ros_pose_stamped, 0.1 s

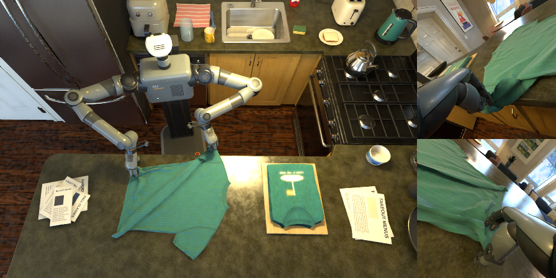R 484 -254 23, -1 0 -100, 97 -25 -1, 67, tips 17 5 123, 27 89 125, 6 89 124, -13 41 67. L 425 199 57, 17 0 -99, -89 -42 -16, 0, tips 11 -48 120, 22 -35 118, 6 -64 127, -13 -48 119. Base. Camera 1079 116 1459, -45 5 -89, 14 99 -1
right_pose: {position: {x: 0.4839, y: -0.2545, z: 0.0231}, orientation: {x: -0.791, y: -0.611, z: 0.002, w: 0.003}}
right_gripper: {position: 0.0673}
right_thumb: {thumb_x: 0.0169, thumb_y: 0.0048, thumb_z: 0.1234}
right_index: {index_x: 0.0274, index_y: 0.0886, index_z: 0.1245}
right_middle: {middle_x: 0.0056, middle_y: 0.0885, middle_z: 0.1243}
right_ring: {ring_x: -0.0131, ring_y: 0.0405, ring_z: 0.0668}
left_pose: {position: {x: 0.4250, y: 0.1985, z: 0.0568}, orientation: {x: -0.839, y: 0.537, z: -0.073, w: 0.046}}
left_gripper: {position: 0.0000}
left_thumb: {thumb_x: 0.0114, thumb_y: -0.0483, thumb_z: 0.1196}
left_index: {index_x: 0.0225, index_y: -0.0349, index_z: 0.1180}
left_middle: {middle_x: 0.0056, middle_y: -0.0638, middle_z: 0.1268}
left_ring: {ring_x: -0.0127, ring_y: -0.0482, ring_z: 0.1185}
base: {forward: 0.0000, left: 0.0000, turn_left: 0.000}

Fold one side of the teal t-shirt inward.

right_pose: {position: {x: 0.4834, y: -0.2542, z: 0.0168}, orientation: {x: -0.791, y: -0.612, z: 0.003, w: 0.003}}
right_gripper: {position: 0.0674}
right_thumb: {thumb_x: 0.0171, thumb_y: 0.0051, thumb_z: 0.1234}
right_index: {index_x: 0.0271, index_y: 0.0883, index_z: 0.1244}
right_middle: {middle_x: 0.0056, middle_y: 0.0887, middle_z: 0.1243}
right_ring: {ring_x: -0.0135, ring_y: 0.0402, ring_z: 0.0660}
left_pose: {position: {x: 0.4248, y: 0.1986, z: 0.0565}, orientation: {x: -0.839, y: 0.537, z: -0.073, w: 0.046}}
left_thumb: {thumb_x: 0.0215, thumb_y: -0.0769, thumb_z: 0.1023}
left_index: {index_x: 0.0217, index_y: -0.0252, index_z: 0.1119}
left_middle: {middle_x: 0.0056, middle_y: -0.0448, middle_z: 0.1183}
left_ring: {ring_x: -0.0130, ring_y: -0.0480, ring_z: 0.1184}
base: {forward: 0.0001, left: 0.0000, turn_left: 0.000}
